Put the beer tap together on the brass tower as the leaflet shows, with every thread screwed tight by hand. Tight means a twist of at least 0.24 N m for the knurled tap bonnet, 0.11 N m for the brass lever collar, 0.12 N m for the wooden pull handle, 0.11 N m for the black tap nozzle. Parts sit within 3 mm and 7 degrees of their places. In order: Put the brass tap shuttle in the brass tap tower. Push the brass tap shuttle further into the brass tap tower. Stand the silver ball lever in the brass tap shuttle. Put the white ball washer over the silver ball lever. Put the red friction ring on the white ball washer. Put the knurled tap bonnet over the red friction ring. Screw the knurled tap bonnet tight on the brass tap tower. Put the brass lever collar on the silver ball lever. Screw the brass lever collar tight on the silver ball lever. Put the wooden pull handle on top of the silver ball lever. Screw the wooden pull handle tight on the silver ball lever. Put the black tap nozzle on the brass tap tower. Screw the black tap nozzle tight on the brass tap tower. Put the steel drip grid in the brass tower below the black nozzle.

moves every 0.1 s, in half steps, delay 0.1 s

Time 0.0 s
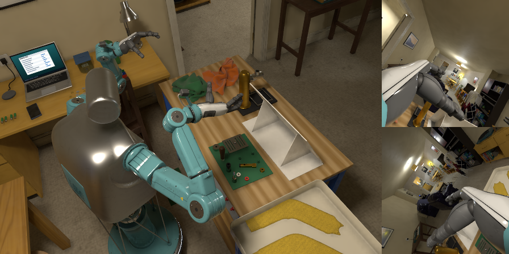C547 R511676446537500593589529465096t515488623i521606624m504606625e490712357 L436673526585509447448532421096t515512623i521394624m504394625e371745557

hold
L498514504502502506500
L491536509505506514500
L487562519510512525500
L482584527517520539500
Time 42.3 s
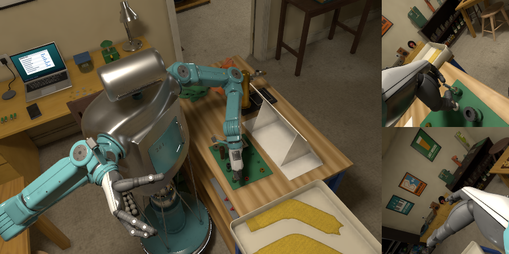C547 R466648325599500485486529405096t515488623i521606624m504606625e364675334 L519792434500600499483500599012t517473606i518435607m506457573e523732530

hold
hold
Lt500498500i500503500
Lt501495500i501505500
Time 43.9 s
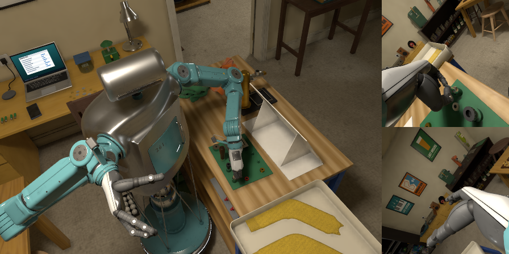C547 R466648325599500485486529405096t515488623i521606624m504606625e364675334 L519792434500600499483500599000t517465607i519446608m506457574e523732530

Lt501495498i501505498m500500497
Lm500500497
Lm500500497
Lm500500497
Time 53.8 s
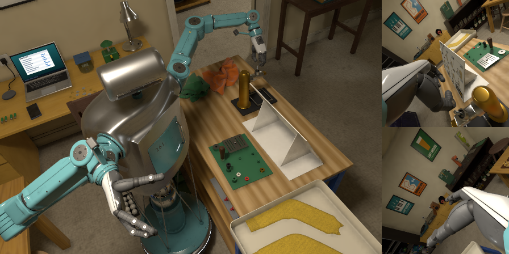C547 R466648325599500485486529405096t515488623i521606624m504606625e364675334 L558732554497600492460506591016t517475606i517431607m506457574e484684571

L476496392499502510500
L478506392499502510500
L480516392499502510500
L482526392499504508500
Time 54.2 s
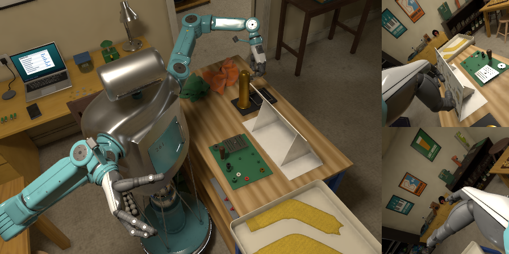C547 R466648325599500485486529405096t515488623i521606624m504606625e364675334 L553731531490599493461502592016t517475606i517431607m506457574e482682571

L484534395500504506500
L483542399500502506500
L485546401500502504500
L485550403500504502500
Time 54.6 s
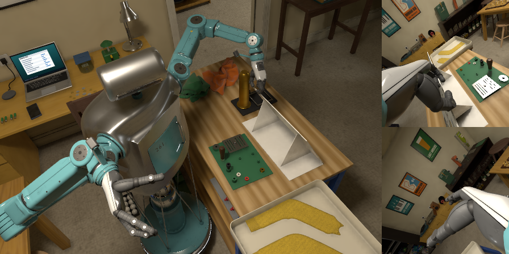C547 R466648325599500485486529405096t515488623i521606624m504606625e364675334 L549738509484599495463499593016t517475606i517431607m506457574e489683569

L485554405
L483556405500502496500
L481556406500504494500
L476558410500504494500
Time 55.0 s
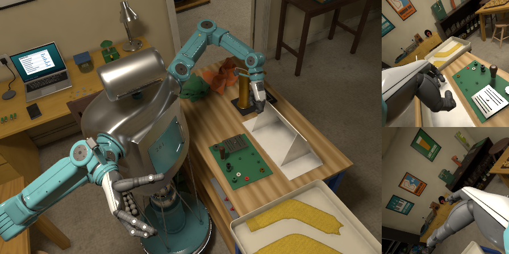C547 R466648325599500485486529405096t515488623i521606624m504606625e364675334 L546749489484599496465498594016t517475606i517431607m506457574e499689566

L472562412500502494500
L470564414501502492500
L468564417503502490500
L464566421503502488500
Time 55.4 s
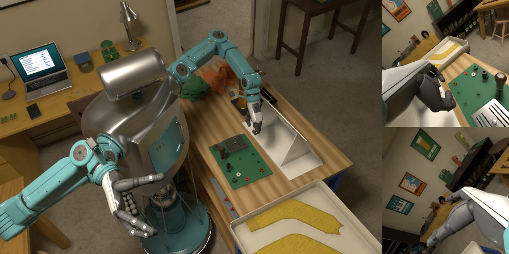C547 R466648325599500485486529405096t515488623i521606624m504606625e364675334 L540762470488599497467499594016t517475606i517431607m506457574e511700558

L459568423501502488500
L455572427501502490500
L455574431501502490500
L460572437503502492500
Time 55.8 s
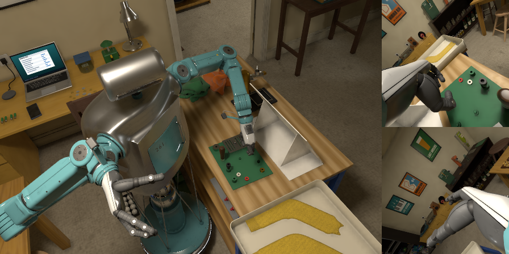C547 R466648325599500485486529405096t515488623i521606624m504606625e364675334 L532777453495600499469500595016t517475606i517431607m506457574e518716548

L469570452502502494500e508562450
L480562468e500544466
L491548485e495528484
L498532496498500498500e494516494
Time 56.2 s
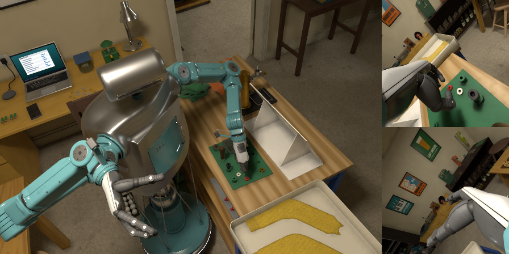C547 R466648324599500485486529405096t515488623i521606624m504606625e364675334 L525792443499600500470499595016t517475606i517431607m506457574e520729537

L500516502
hold
hold
hold
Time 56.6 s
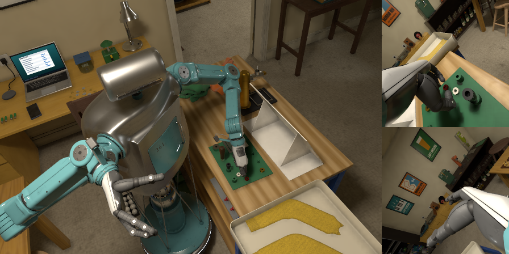C547 R466648325599500485486529405096t515488623i521606624m504606625e364675334 L525796442500600500470500595016t517475606i517431607m506457574e519731536

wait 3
L500518500
L500536500
L498542502502500500500
L498538502
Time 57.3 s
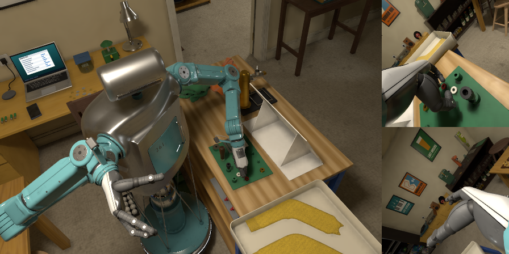C547 R466648325599500485486529405096t515488623i521606624m504606625e364675334 L525800442500600500470500595016t517475606i517431607m506457574e519733536

L500532500
L500526500
L500514500
hold
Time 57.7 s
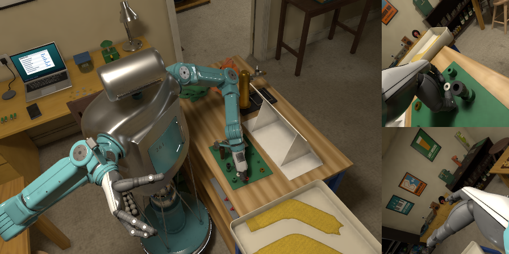C547 R466648325599500485486529405096t515488623i521606624m504606625e364675334 L525807442500600500470499595016t517475606i517431607m506457574e517736535

L500500500
hold
hold
Lt500495500i500505500
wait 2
Li500505500
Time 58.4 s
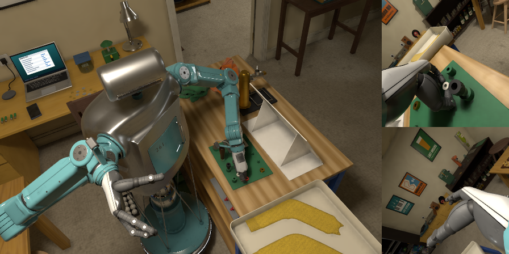C547 R466648325599500485486529405096t515488623i521606624m504606625e364675334 L525807442500600500470499595011t517472606i517435608m506457574e517736534

Lt500499500
Lt500498500i500505500
Lt500501500i500501500
Lt500499499i500502499m500500499
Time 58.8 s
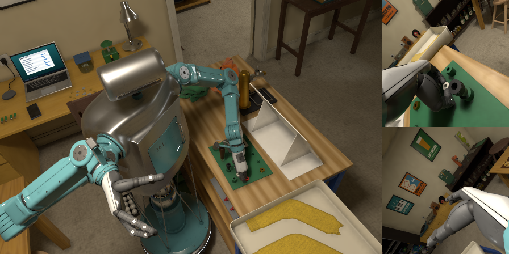C547 R466648325599500485486529405096t515488623i521606624m504606625e364675334 L525807442500600500470500595007t517470607i518439608m506457574e517736534

Lt501497498i501503498m500500497
hold
Lt501496499i501504499m500500497
Li500505499m500500497
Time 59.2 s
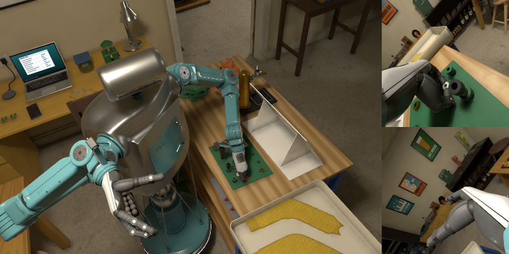C547 R466648325599500485486529405096t515488623i521606624m504606625e364675334 L525807442500600500470499595006t518468606i518439607m506457572e517736534

Lt500497499m500500497
Lm500500497
Li501505498m500500497
hold
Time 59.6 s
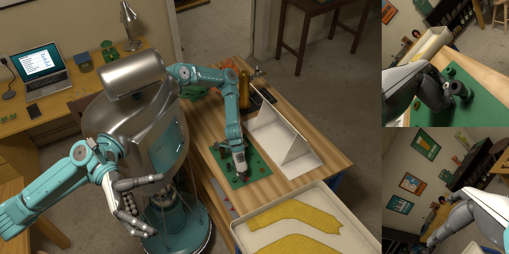C547 R466648325599500485486529405096t515488623i521606624m504606625e364675334 L525807442500600500470500595005t518468606i518440608m506457568e517736534

L500496500m500500497
L500490500
L500482500
L502478500m500499498
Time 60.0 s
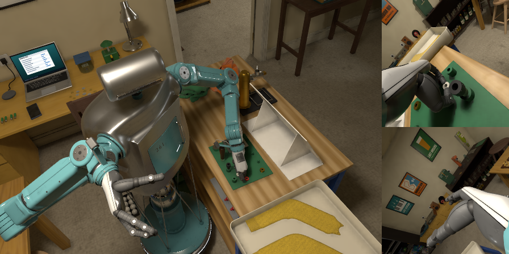C547 R466648325599500485486529405096t515488623i521606624m504606625e364675334 L525806442500600500470500595005t518468606i518440608m506456565e517736535

L502478500
L500480498
hold
L498496500
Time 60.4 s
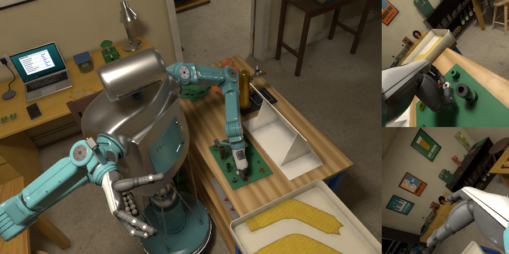C547 R466648325599500485486529405096t515488623i521606624m504606625e364675334 L525802442500600500470500595005t518468606i518440608m506456563e518734535

hold
hold
hold
L502478502
L507454509
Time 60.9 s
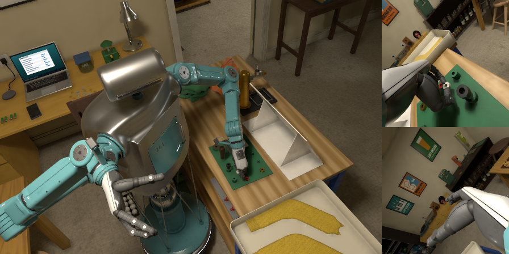C547 R466648325599500485486529405096t515488623i521606624m504606625e364675334 L525801442500600500470499595005t518468606i518440608m506455563e518734536

L522436524500496500500
L537428543500492502500
L548422556500490502500
L552422560500490502500
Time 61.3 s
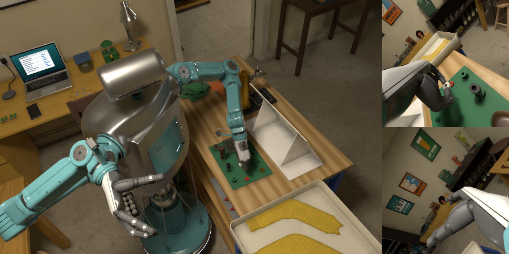C547 R466648325599500485486529405096t515488623i521606624m504606625e364675334 L529789447499600500467500594005t518468606i518440608m506455563e519725541

L552422562500488502500
L552422564500488502500
L547424570500488502500
L543426573500486502500
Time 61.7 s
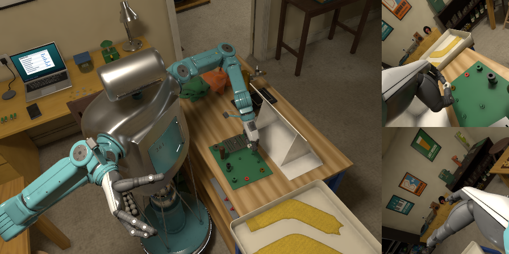C547 R466648325599500485486529405096t515488623i521606624m504606625e364675334 L540772460498600500459500591005t518468606i518440608m506455563e516710552

L537426577500486502500
L532428583502486502500
L528432586502486502500
L522434588500484502500
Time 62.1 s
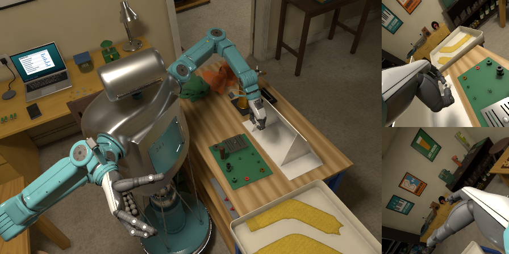C547 R466648325599500485486529405096t515488623i521606624m504606625e364675334 L548756477497600500450499587005t518468606i518440608m506455563e506695562

L518434590500484502500e429452533
L511438593500484502500e428460527
L509442595500484500500
L509446599502484500500
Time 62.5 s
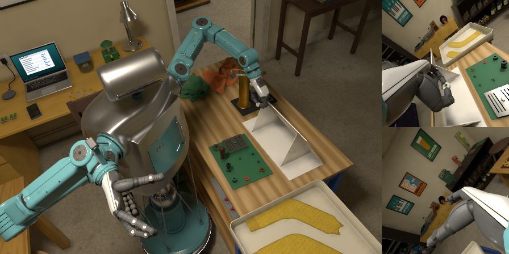C547 R466648325599500485486529405096t515488623i521606624m504606625e364675334 L551742496497600499441499581005t518468606i518440608m506455563e491684569

L509450601502486500500
L511456603500486500500
L512464605500486500500
L514472609502486500500
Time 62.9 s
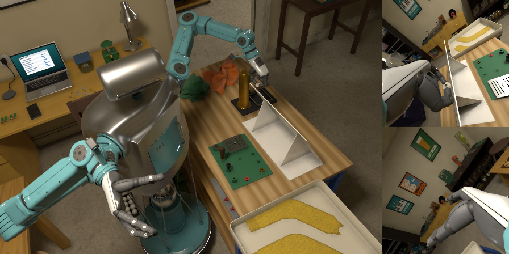C547 R466648325599500485486529405096t515488623i521606624m504606625e364675334 L553731518497600499432499573005t518468606i518440608m506455563e477678571

L514484609502486498500
L516494609500486498500
L518506612500486498500
L520516610502488498500
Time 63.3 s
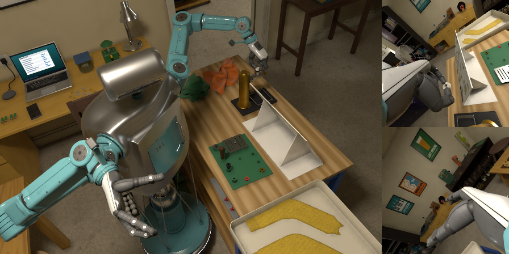C547 R466648325599500485486529405096t515488623i521606624m504606625e364675334 L556727541499600498425500566005t518468606i518440608m506455563e471679573

L520524606502490498500
L517532595502490498500
L511542569502492498500
L507550539502494500500
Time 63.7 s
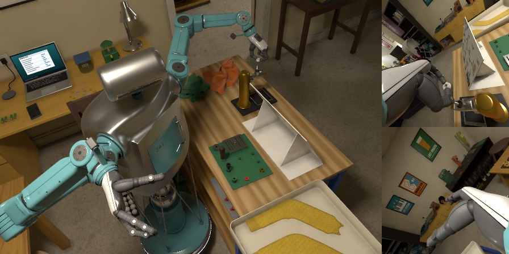C547 R466648325599500485486529405096t515488623i521606624m504606625e364675334 L560732563500600498420501560005t518468606i518440608m506455563e472683573

L505546516
L502536504
L500520500
L500508498
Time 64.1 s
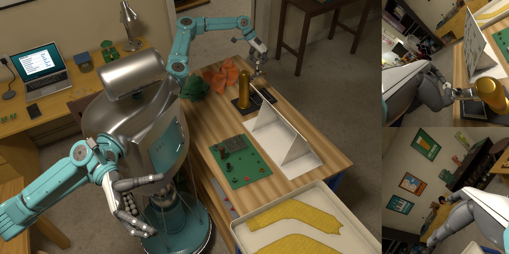C547 R466648325599500485486529405096t515488623i521606624m504606625e364675334 L561741569500600499418501558005t518468606i518440608m506455563e474686573

hold
hold
hold
hold
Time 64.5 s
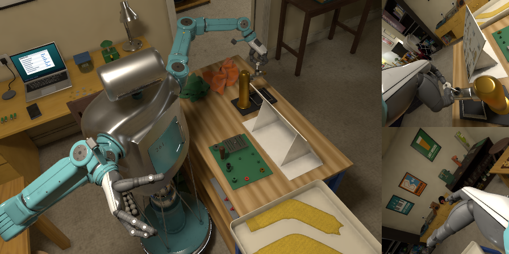C547 R466648325599500485486529405096t515488623i521606624m504606625e364675334 L561742568500600499418501558005t518468606i518440608m506455563e474686573

hold
L498500500504500500500t499498499i501506497
L496502500506500500500
hold
L498504502
